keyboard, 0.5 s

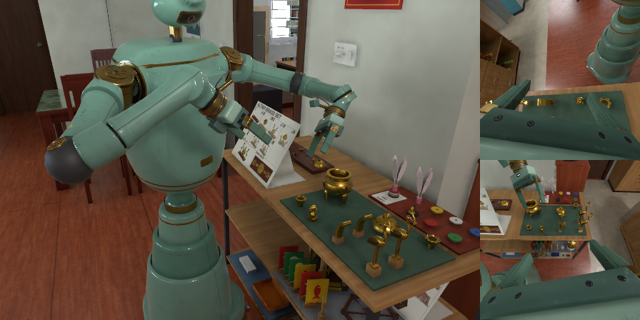R 28 304 821, 68 69 26, 52 -20 -83, 110. L 247 444 1050, -45 74 -50, -16 48 86, 110. Base. Camera 720, 0 41 91, 100 1 0

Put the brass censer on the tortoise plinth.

L> d15 f85 w52 i13 e64 l23
